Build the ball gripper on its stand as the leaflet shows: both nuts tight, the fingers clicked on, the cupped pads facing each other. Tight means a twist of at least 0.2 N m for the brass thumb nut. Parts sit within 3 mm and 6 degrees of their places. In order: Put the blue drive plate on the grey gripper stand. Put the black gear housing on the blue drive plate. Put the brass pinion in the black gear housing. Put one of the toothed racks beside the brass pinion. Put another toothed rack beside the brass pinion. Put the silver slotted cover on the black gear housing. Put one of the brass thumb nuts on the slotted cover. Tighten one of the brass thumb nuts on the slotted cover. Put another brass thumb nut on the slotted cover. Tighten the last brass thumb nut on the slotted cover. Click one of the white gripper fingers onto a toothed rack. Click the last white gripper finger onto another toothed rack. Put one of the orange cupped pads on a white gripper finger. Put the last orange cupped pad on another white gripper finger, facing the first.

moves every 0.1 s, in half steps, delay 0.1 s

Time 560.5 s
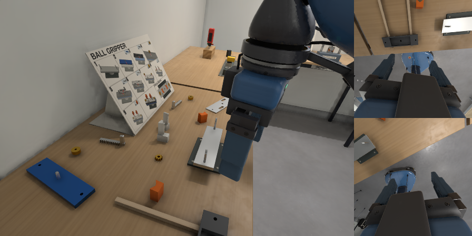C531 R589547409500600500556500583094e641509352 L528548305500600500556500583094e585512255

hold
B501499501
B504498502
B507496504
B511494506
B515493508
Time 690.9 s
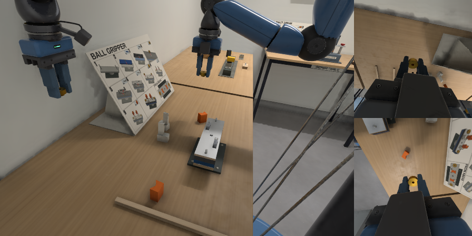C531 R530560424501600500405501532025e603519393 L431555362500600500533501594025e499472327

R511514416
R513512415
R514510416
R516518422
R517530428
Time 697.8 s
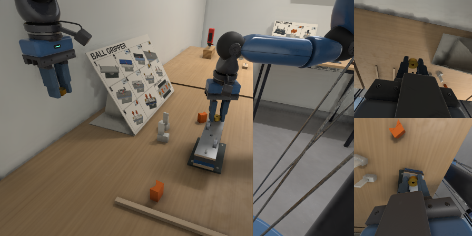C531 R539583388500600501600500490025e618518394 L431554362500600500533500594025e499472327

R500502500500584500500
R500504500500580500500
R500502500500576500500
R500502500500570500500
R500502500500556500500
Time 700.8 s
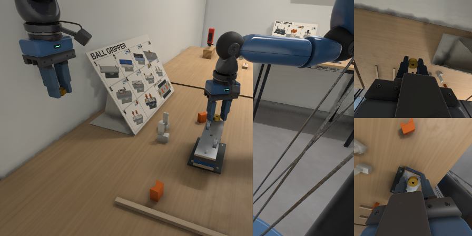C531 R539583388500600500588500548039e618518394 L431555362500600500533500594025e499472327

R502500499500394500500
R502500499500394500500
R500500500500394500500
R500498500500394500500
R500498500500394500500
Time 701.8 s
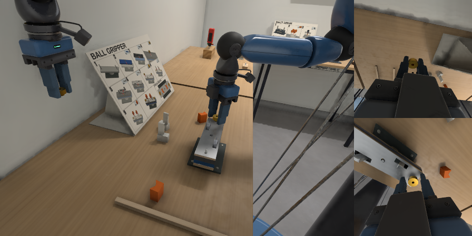C531 R539583388500600500454500589039e618518394 L431555362500600500533500594025e499472327

hold
R502500499500500500497
R502500499500500500497
hold
R500498500
R500498500500500500497
hold
R500500500500500500497
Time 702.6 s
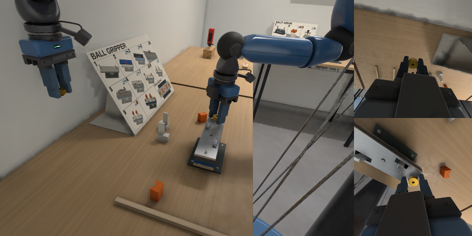C531 R539583388500600500454500589033e618518394 L431555362500600500533500594025e499472327

hold
R500500500500500500497
hold
R500500500500500500497
hold
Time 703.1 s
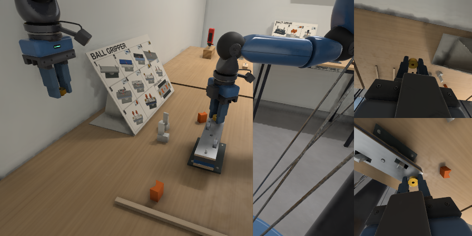C531 R539583388500600500454500589026e618518394 L431555362500600500533500594025e499472327

R500500500500500500497
hold
R500500500500500500497
R500500500500500500497
R500500500500500500497
R500500500500500500497
R500500500500500500497
R500500500500500500497
R500500500500500500497
R500500500500500500497
R500500500500500500497
R500500500500506500497
R500500500500518500497
R500500500500526500497
R500500500500530500500
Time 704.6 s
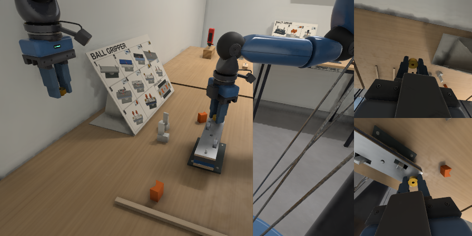C531 R539583388500600500463500593025e618518394 L431555362500600500533500594025e499472327

R500500500500530500500
R500500500500530500500
R500500500500530500500
R500500500500530500500
R500500500500530500500
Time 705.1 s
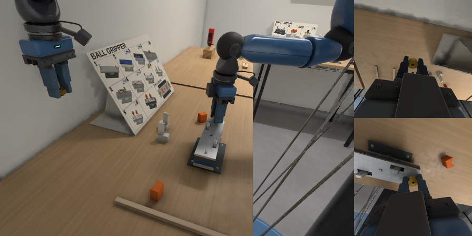C531 R539583388500600500491500600025e618518394 L431555362500600500533500594025e499472327

R500500500500530500500
R500500500500530500500
R500500500500530500500
R500500500500530500500
R500500500500530500500
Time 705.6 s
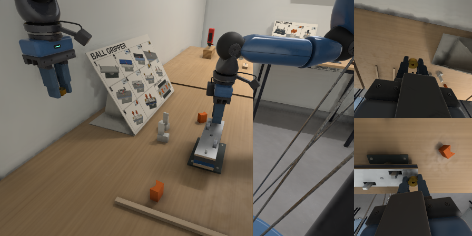C531 R539583388500600500520500598025e618518394 L431555362500600500533500594025e499472327

R500500500500530500500
R500500500500530500500
R500500500500530500500
R500500500500530500500
R500500500500524500500
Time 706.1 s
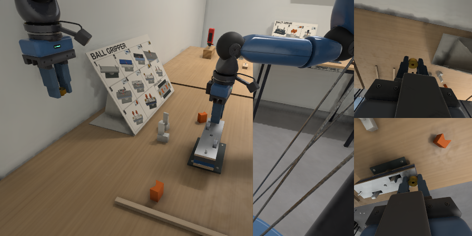C531 R539583388500600500547500588025e618518394 L431555362500600500533500594025e499472327

R500500500500512500500
R500500500500504500497
R500500500500500500497
R500500500500500500497
R500500500500500500497
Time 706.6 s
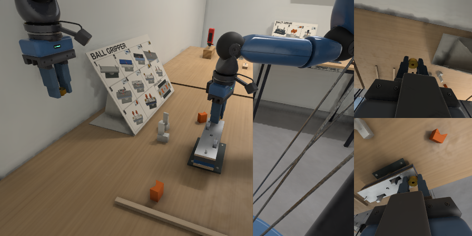C531 R539583388500600500555500584025e618518394 L431555362500600500533500594025e499472327

R500500500500500500497
R500500500500500500497
R500500500500500500497
R500500500500500500497
R500500500500500500497
R500500500500512500497
R500500500500540500497
R500500500500564500500
R500500500500572500500
R500500500500574500500
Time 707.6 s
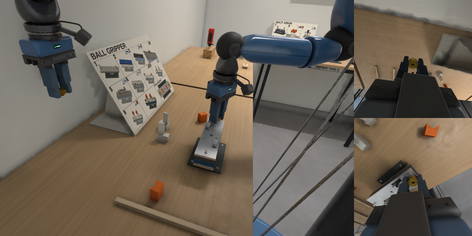C531 R539583388500600500580500560025e618518394 L431555362500600500533500594025e499472327

R500500500500574500500
R500500500500574500500
R500500500500574500500
R500500500500574500500
R500500500500574500500
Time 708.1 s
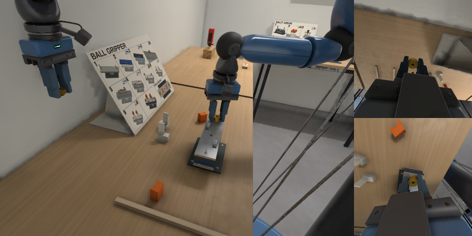C531 R539583388500600500600500493025e618518394 L431555362500600500533500594025e499472327

R500500500500574500500
R500500500500574500500
R500500500502574499500
R500500500502572499500
R500500500500548500500
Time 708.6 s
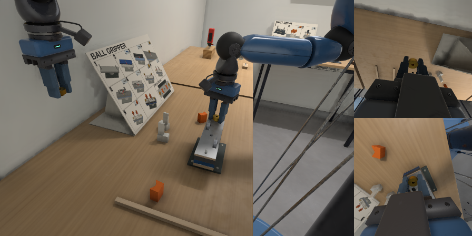C531 R539583388501600500571500430025e618518394 L431555362500600500533500594025e499472327

hold
hold
R500500500500500500514
hold
hold
hold
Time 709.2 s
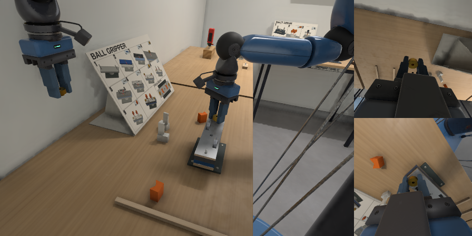C531 R539583388501600500560500420028e618518394 L431555362500600500533500594025e499472327

hold
hold
hold
R502498499500484500500
R502498499500442500500
R500500500500406500500
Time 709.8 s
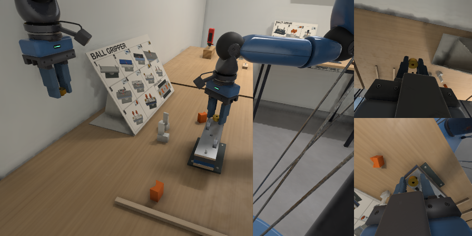C531 R539583388501600500569500427039e618518394 L431555362500600500533500594025e499472327

R501500502500394500500
R501500502500394500500
R500500500500394500500
R499500498499394498500
R500498500499394498500
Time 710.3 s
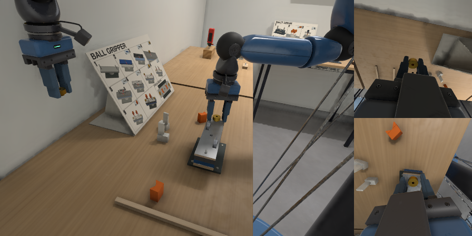C531 R539583388500600501598500519039e618518394 L431555362500600500533500594025e499472327

R500498500500394500500
R502500499500394500500
R502500499500394500500
R501500502500394500500
R501500502500394500500
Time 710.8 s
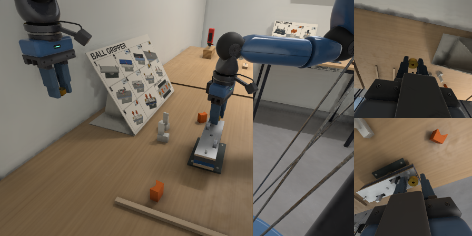C531 R539583388500600501535499594039e618518394 L431555362500600500533500594025e499472327

R500500500500394500500
R499498498500394500500
R500498500500400500500
R500500500500436500500
R500500500500476500500
